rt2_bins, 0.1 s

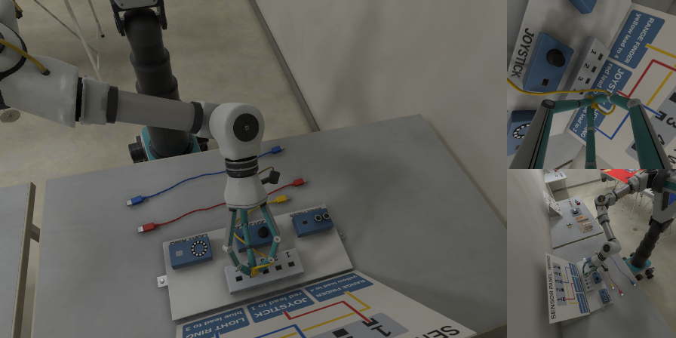R 731 47 887, 66 -10 -74, 73 -13 67, 7, tips 0 -5 197, 12 4 199, -11 4 199. Camera 850 -62 1503, -46 28 -84, 39 92 9

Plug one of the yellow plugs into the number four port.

0 128 128 127 128 132 130 239 128 128 128 128 128 128 128 128 128
